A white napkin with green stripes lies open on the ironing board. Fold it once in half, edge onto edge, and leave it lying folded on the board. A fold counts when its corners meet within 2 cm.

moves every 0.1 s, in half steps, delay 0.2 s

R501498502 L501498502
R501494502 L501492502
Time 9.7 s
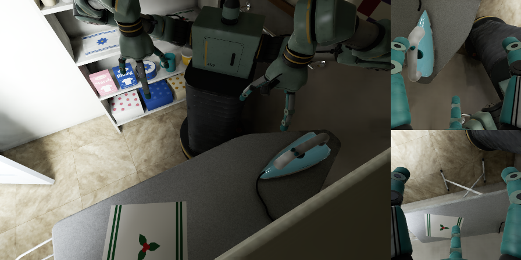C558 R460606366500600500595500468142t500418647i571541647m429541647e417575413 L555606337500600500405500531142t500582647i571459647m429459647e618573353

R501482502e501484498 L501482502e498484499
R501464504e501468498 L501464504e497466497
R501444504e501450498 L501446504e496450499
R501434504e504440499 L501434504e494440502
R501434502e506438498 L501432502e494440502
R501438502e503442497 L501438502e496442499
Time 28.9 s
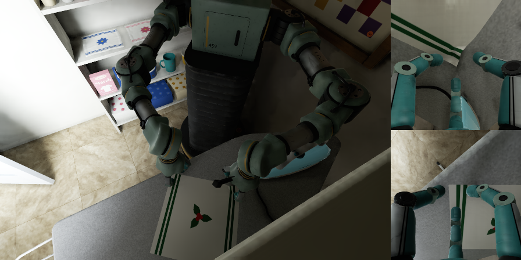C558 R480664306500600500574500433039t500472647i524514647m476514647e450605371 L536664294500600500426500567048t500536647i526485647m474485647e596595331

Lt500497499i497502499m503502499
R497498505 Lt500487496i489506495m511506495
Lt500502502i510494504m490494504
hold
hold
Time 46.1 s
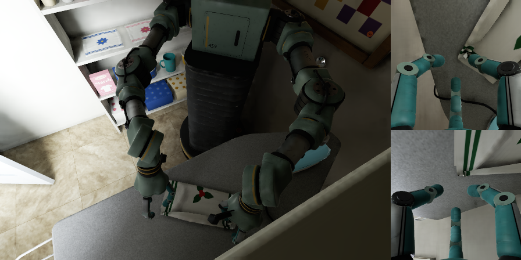C558 R468652277498590457574473438051t500465647i528517647m471517647e450606371 L529653263492597478426509567051t500535647i528483647m472484647e579594331

R512438559521500501500 L514438560514500496500
R509458547516500500500m498501500 L511456547512500497500
R506476529 L506474529
hold
hold
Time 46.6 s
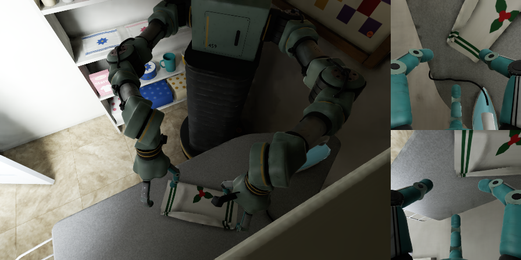C558 R470640287498594467574480436079t500452647i541524647m459524647e447597372 L531640273495599485427506568080t500548647i541477647m458477646e585585332

hold
hold
hold
R501496496494488510500t500492500i508504500m493504500 L498498509502496499500t500508500i507495500m493495500
R500498485490474517500t500484500i515509500m485509500 L497500511506494498500t500517500i515491500m486491500
R500500477486464525500t500479500i521512500m479512500 L495502514510492499500t500521500i521488500m479488500
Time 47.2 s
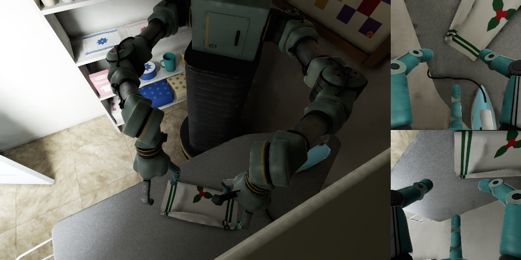C558 R471640288498595469574480435079t500452647i541524647m459524647e447596372 L531640274495599486427506568080t500548647i541477647m458477646e585584332

R501500473486460525500t500474500i523514500m476514500 L495506514512490499500t500527500i524486500m476486500
R500500471485460527500t500482500i517510499 L494510516512490499500t500517500
R500500471485458527500i510506499 L493512519512490497500
R500500469485458527500t500494499 L495514518512490497500t500505499
R499502467485458527500t500497500 L495516518510490497500t500502500
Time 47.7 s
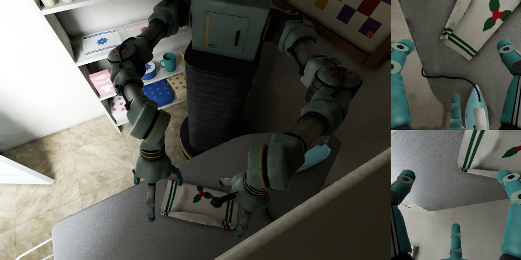C558 R471640283492591460588488454140t500422647i568539647m432539647e448596371 L531641275496600492423502564142t500579647i569460647m431460647e582584332

R501502465485458527500t500499500 L493518519510490499500t500502500
R501504465483458527500 L493522519512488499500
R503504464482460526500 L493522521512488499500
R500506463482460526500 L493524521512490499500
R500508461484460525500 L493526521512490499500
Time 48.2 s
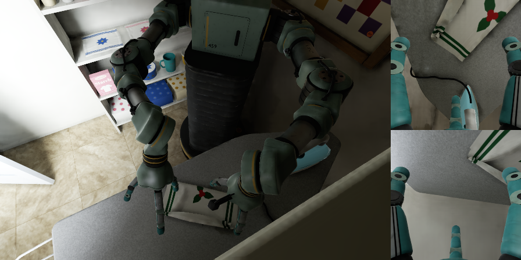C558 R470641275489585448598502483142t500418647i571541646m429541647e449598371 L529645279498600499419499558142t500582647i571459647m429459647e578586332

R500512461485458527500 L493532521512490499500
R499520459485458527500 L494540522512488497500
R499526457483458527500 L494546524512488497500
R500532454483460527500 L492550525512488499500
R501536456484462525500 L492552523512490499500
